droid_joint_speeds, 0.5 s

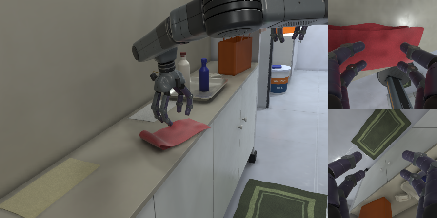R joints 95 30 -83 97 96 -99 -23, 644 -39 1124, 0 0 -100, 0 100 0, 79, tips 22 -49 176, 22 49 176, -22 49 176, -22 -49 176. L joints 50 96 -68 89 -78 70 -76, 494 570 917, 6 -12 -99, 40 -91 13, 69, tips 22 44 176, 22 -44 176, -22 -45 176, -22 44 176. Torso joints 676. Camera -434 884 1320, 89 -26 -36, -31 -95 -7

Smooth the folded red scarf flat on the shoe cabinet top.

[0.00, 0.00, 0.00, 0.00, 0.00, 0.00, 0.00, 0.47, 0.000, 0.000, 0.000, 0.000, 0.000, 0.000, 0.000, 0.000, 0.000, 0.000, 0.000, 0.000, -0.09, 0.04, -0.14, -0.17, 0.26, -0.17, -0.32, 0.54, 0.000, 0.000, 0.000, 0.000, 0.000, 0.000, 0.000, 0.000, 0.000, 0.000, 0.000, 0.000, 0.000]
